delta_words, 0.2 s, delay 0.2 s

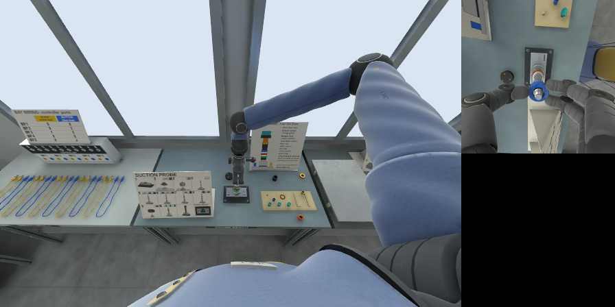R 37 728 475, 0 100 0, -1 0 -100, 26, tips 0 -26 158, 15 22 160, -15 23 160. Base. Head -9 48. Camera 947, 0 75 66, 100 0 0

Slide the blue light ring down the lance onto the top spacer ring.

R right 1 down 52 tipaway 0 close 15t500504498i500495498m500494498 B500500500
